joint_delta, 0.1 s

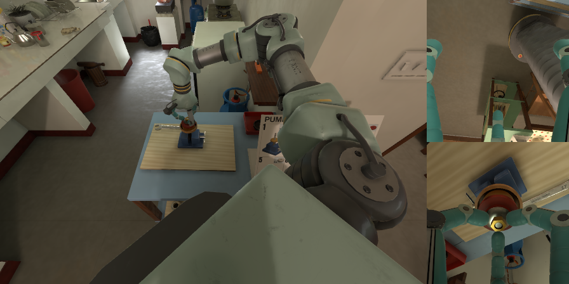R joints 98 46 -115 92 -109 83 -146, 528 -300 162, 0 0 -100, 97 -24 0, 25, tips 0 -21 132, 18 10 133, -18 11 132. L joints 126 47 -101 109 -102 119 -68, 420 231 428, 0 0 -100, 0 -100 0, 142, tips 0 82 147, 71 -41 147, -71 -41 147. Torso joints 499. Base. Head -41 53. Camera 83 -49 666, 45 -40 -80, -66 -75 0

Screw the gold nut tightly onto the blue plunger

R501499498499501499486499t500500500i500500500m500500500 B500500500
